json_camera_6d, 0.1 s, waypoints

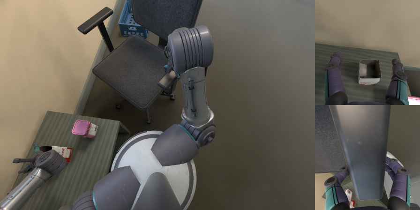R 69 -141 665, 0 37 93, 79 57 -23, 54, tips 0 -34 96, 8 31 97, -8 31 97. L -494 203 533, -88 9 47, 10 -93 36, 83, tips 0 50 96, 8 -49 97, -8 -49 97. Camera 815, 0 -36 -93
{"right": {"position": [0.069, -0.141, 0.665], "rotation": [0.612, -0.737, 0.286, 0.791, 0.568, -0.227], "gripper": 0.054, "thumb": [0.000, -0.034, 0.096], "index": [0.008, 0.031, 0.097], "middle": [-0.008, 0.031, 0.097]}, "left": {"position": [-0.494, 0.203, 0.533], "rotation": [-0.470, -0.363, -0.805, 0.098, -0.927, 0.361], "gripper": 0.083, "thumb": [0.000, 0.050, 0.096], "index": [0.008, -0.049, 0.097], "middle": [-0.008, -0.049, 0.097]}}

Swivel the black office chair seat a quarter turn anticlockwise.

{"right": {"position": [0.098, -0.169, 0.676], "rotation": [0.485, -0.816, 0.314, 0.875, 0.452, -0.175], "gripper": 0.040, "thumb": [0.000, 0.003, 0.084], "index": [0.008, 0.000, 0.089], "middle": [-0.008, 0.000, 0.088]}, "left": {"position": [-0.494, 0.203, 0.533], "rotation": [-0.473, -0.365, -0.802, 0.102, -0.927, 0.362], "gripper": 0.083, "thumb": [0.000, 0.050, 0.096], "index": [0.008, -0.049, 0.097], "middle": [-0.008, -0.049, 0.097]}}
